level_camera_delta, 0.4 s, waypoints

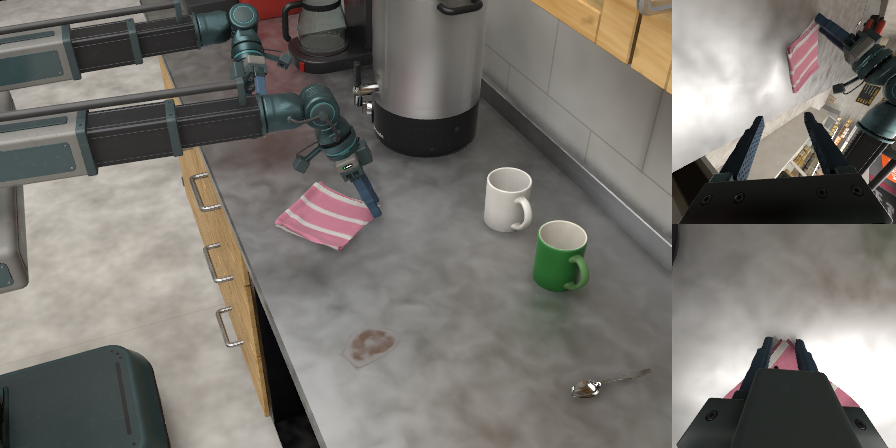R 39 872 1148, 40 92 1, 7 -2 -100, 33. L -188 787 1312, 14 56 -82, 47 -76 -44, 59. Camera 890, -2 62 78, 100 4 0

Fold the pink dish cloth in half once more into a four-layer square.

R501502501500500503500 L500500500501500500500
